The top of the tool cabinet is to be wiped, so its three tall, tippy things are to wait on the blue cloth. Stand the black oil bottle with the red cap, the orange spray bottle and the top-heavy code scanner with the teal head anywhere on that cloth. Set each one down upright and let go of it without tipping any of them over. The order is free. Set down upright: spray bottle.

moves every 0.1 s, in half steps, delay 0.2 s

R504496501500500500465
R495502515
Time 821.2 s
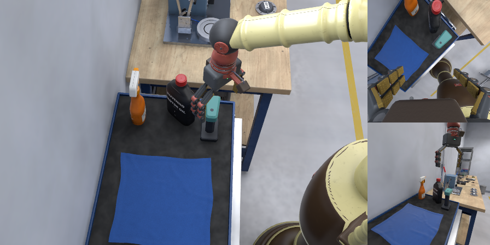C558 R527750424501600500577500563132e616638388

R481512537500498502500
R469524562
R460530578502498500500
R456532586502496500500
R456532586
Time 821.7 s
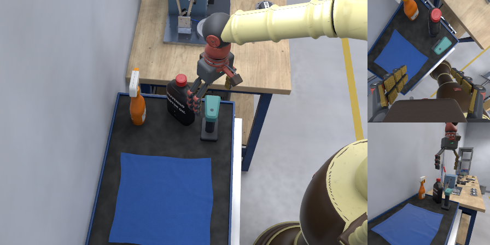C558 R520755436501600499577500564112e606642395

R459532584502498502500
R459530582502496502500
R459528582
R460528580502496502500
R465526571
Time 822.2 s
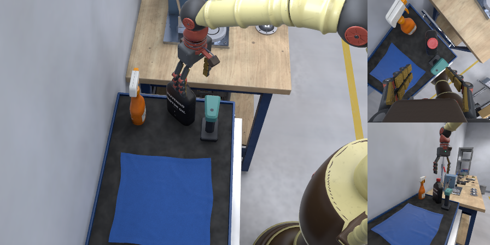C558 R507765461501600499574500567097e591653409

R472520558
R484512536
hold
hold
hold
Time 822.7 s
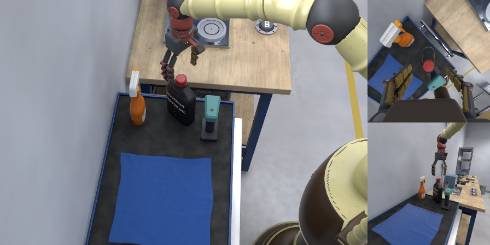C558 R501770472500600499574500568097e584661417

R504496499502498500500
R502504502
R498530502
R498560500
R500584498
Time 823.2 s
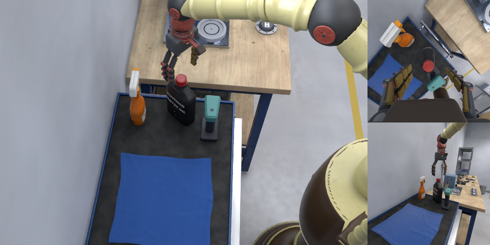C558 R501772472500600500573500568097e583662417

R502592498500500502484
R505590497
R504578499
R504562499
R504544499502500500500
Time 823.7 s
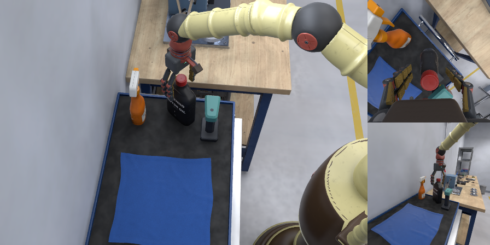C558 R500797471500600499573500568095e577672421

R504520499
hold
hold
R504496501500500502460
R504498501500500500460
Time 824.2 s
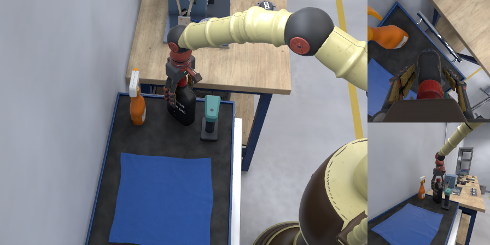C558 R500802471500600500573500568081e575675422

R504496501500500500460
R502496498
R502496498500500500460
R504496499500500500460
R504496501500500500460
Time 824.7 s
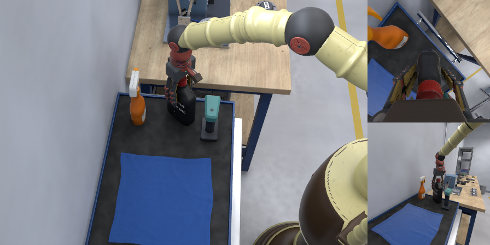C558 R500802471500600500573500568060e575675422

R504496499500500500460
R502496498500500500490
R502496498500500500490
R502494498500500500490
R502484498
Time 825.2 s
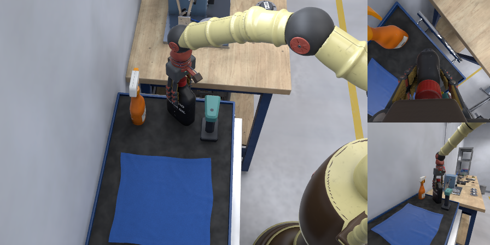C558 R500802471500600500573500568057e575675422

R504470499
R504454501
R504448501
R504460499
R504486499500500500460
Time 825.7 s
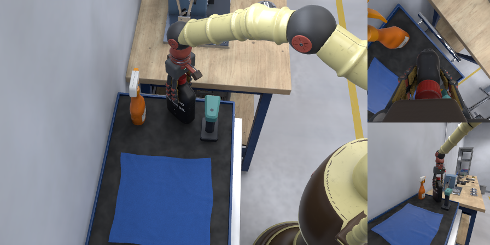C558 R500796471500600500573500568058e577672421

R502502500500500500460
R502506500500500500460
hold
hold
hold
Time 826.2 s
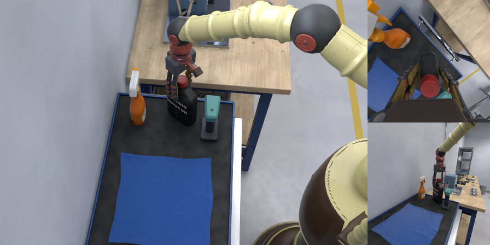C558 R500795472500600500573500568059e577672421

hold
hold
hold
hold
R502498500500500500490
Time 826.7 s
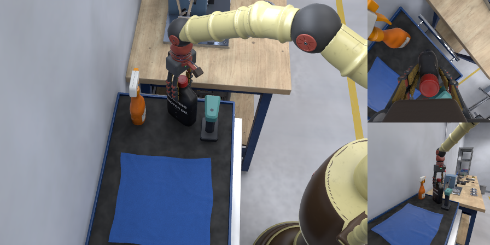C558 R501794471500600501573500568057e577671421

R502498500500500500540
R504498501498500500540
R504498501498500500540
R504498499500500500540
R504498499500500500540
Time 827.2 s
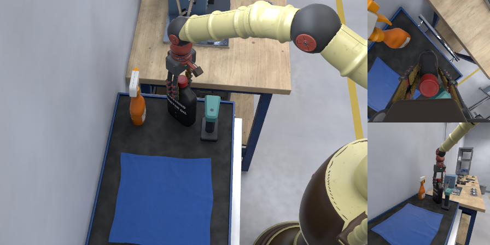C558 R500794472500600500573500568057e577672421

hold
R504494499
hold
hold
hold
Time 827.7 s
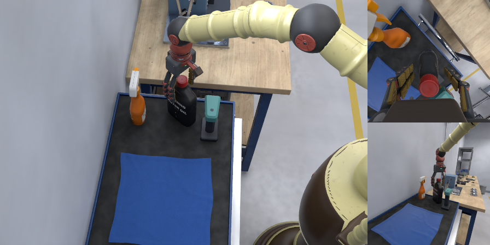C558 R500794471500600500573500568097e577672421

hold
hold
hold
R506494499
R506492499
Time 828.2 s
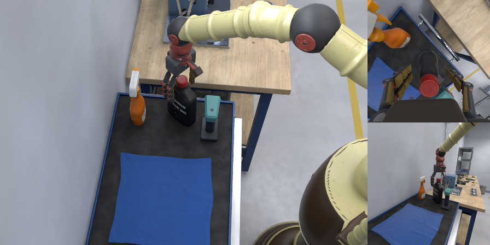C558 R500794471500600500573500568097e577672421

R506494499
hold
hold
R505512497500498500484
R507528493
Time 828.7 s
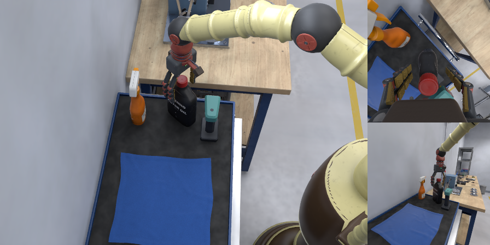C558 R501794471500600500573500568097e578671421

R507536493500498500500
R502528498
R502514500
R504502501
hold
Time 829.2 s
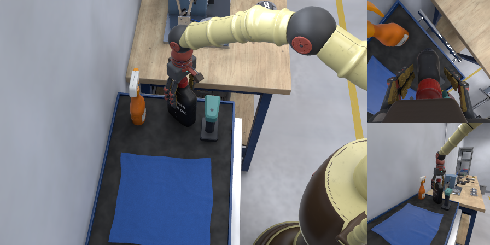C558 R501802471500600500572500569081e576675422

R504496499500498500460
R504496499500498500460
R502496498500500500460
R502496498500502502460
R502496498500500502460
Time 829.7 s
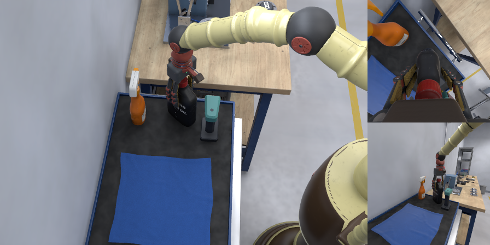C558 R501802470500600500572500570058e576675422

R504496499500500500490
R504496499500500500490
R504496501500500500490
R504494501
R504486501
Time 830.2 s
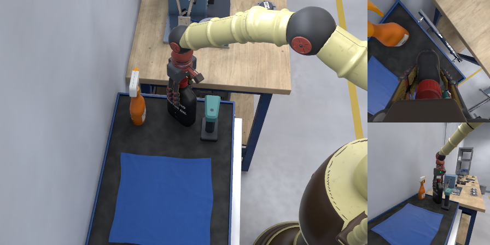C558 R501802470500600500572500570057e576674422

R504472501
R504456501
R502448498
R505458497
R502474498
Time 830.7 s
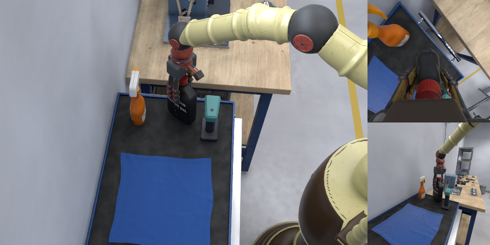C558 R502795470500600500572500570057e578671421

hold
hold
hold
hold
R491490470502508500500
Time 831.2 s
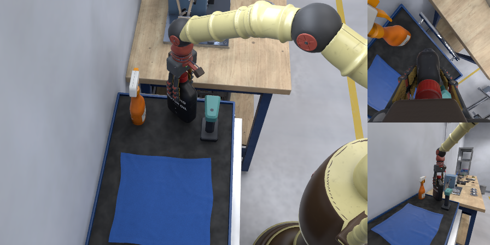C558 R501794470500600500572500570057e578671420

R476490439502518500500
R463490412500526500500
R458490403498530502500
R456492401498530502500
R458492401500530502500
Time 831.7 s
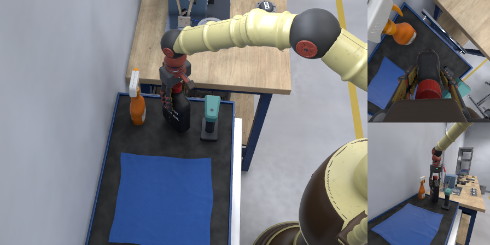C558 R493794454500600500583500556057e574670412

R458490401500530502500
R456490401498532502500
R456490401498532500500
R457492399500530500500
R457492399500530502500
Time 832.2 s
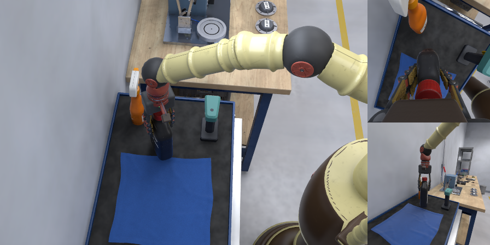C558 R481794428500600500596500530057e568671400

R457490399498530502500
R458490401498530502500
R458492403500530502500
R463496408500528502500
R468502419500524502500
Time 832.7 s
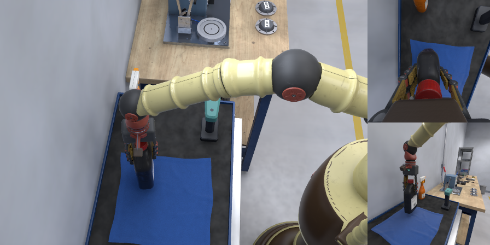C558 R468794402500600500600500502057e561675388

R477512445498514502500
R489520472
R499520492
R504510499
R504500499
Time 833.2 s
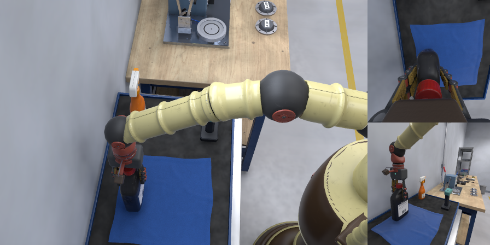C558 R461801389500600500600500490057e556681382

R504496499
R504496499
hold
R504492501
hold
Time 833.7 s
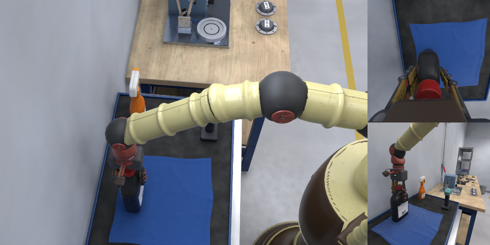C558 R462801389500600500600500490057e556681382

hold
R504492499
R504498499500500500515
hold
hold
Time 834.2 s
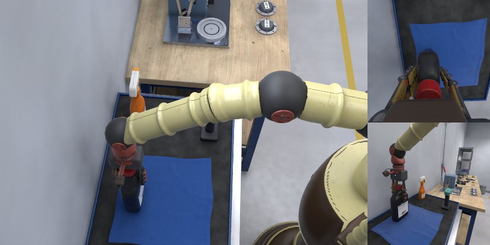C558 R462801389500600500600500490057e556681382

hold
hold
R504496501
R504494501500500500509
R504472499502500500500
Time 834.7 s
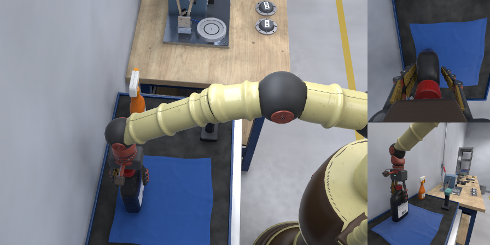C558 R462801389500600500600500490073e555682382

R504444499
R504412499
R508398501500500500508
R512392510
R526402523
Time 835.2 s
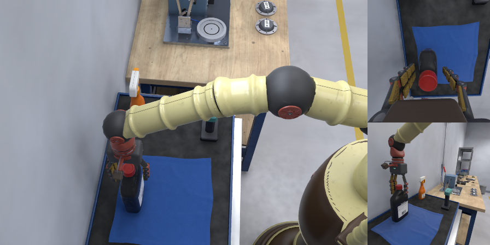C558 R462783389499600500600501490087e560674381

R545426544
R564450564
R576472576
R580486577
R580494577
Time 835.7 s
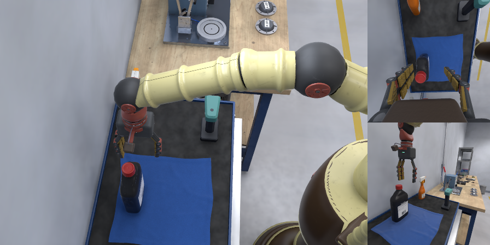C558 R476769403499600500600501490089e573660387

R578496577
R578496577
R580496575
R580496577
R580496577
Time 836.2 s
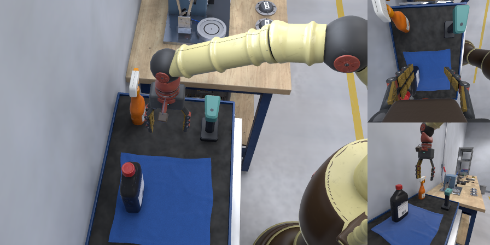C558 R497768424499600500600501490089e586652394

R578498577
R578498577
R578506577
R576518574502500498492
R568540565
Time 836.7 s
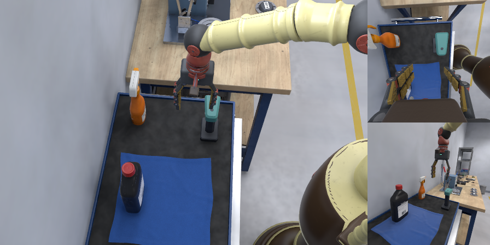C558 R515769442499600500600501490089e598647401

R554558552
R535564535
R520560516
R508538503
hold
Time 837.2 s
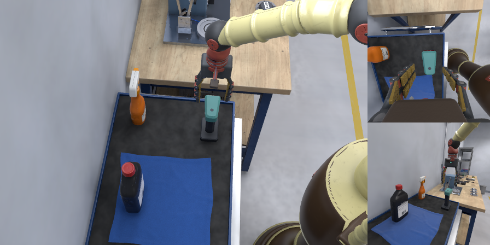C558 R527784454500600500600500490081e598651408

hold
R506494499
hold
hold
R500498502
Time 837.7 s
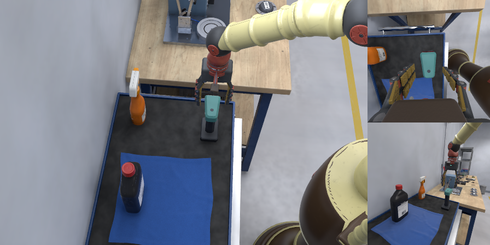C558 R528786454500600501600500490081e597652408

hold
hold
hold
R506520499
R506544499498498500492
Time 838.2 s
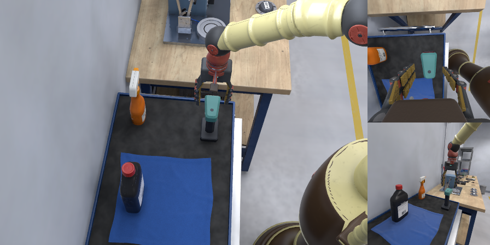C558 R527786454500600501600500490081e597652408

R506560501
R504558501500500502500
R504550499
R504534499
R504516499
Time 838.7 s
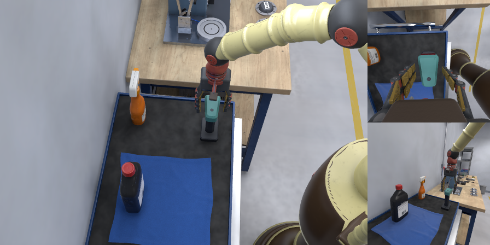C558 R527800455500600499600500491073e592658412

hold
hold
R504496501500500500460
R504498501500500500460
R502498500500500500460
R502496498
